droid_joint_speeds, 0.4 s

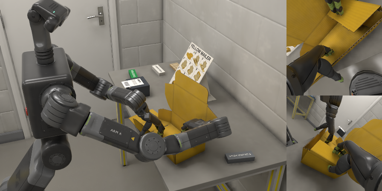R joints 59 21 -40 44 99 -95 -93, 530 -140 887, -8 30 -95, -25 92 31, 50, tips 15 13 124, 21 77 125, 4 80 125, -12 74 122, -27 76 109. L joints 42 14 -65 104 20 -100 72, 398 0 828, -21 -2 -98, -97 -9 21, 95, tips 15 9 124, 21 -102 125, 4 -101 125, -13 -103 121, -28 -102 104. Torso joints 327. Base. Camera 20 -1186 1802, 24 82 -51, 95 -30 -3

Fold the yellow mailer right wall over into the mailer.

[0.00, 0.00, 0.00, 0.00, 0.00, 0.00, 0.00, 0.49, 0.000, 0.000, 0.000, 0.000, 0.000, 0.000, 0.000, 0.000, 0.000, 0.000, 0.000, 0.000, 0.000, 0.000, 0.000, -0.02, 0.01, -0.01, -0.03, -0.02, 0.04, 0.00, 0.00, 0.000, 0.000, 0.000, 0.000, 0.000, 0.000, 0.002, -0.003, 0.000, 0.000, 0.000, 0.000, 0.000, 0.000, 0.000, -0.001, 0.000, 0.000, 0.000]
